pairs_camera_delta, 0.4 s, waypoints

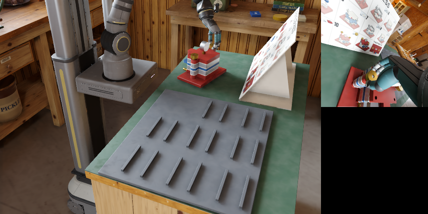R 229 -268 1380, 0 84 54, 40 50 -77, 23, tips 12 21 104, 19 57 106, 3 56 106. Base. Camera 657, -1 -84 -55

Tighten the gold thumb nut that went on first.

position x=+1 y=-1 z=+1 rotation rx=+0.3 ry=-10.4 rz=-7.2 grip=-15 thumb thumb_x=+2 thumb_y=+17 thumb_z=-5 index index_x=-1 index_y=-14 index_z=-4 middle middle_x=+1 middle_y=-7 middle_z=-2 | base forward=+0 left=+0 turn_left=+0.0
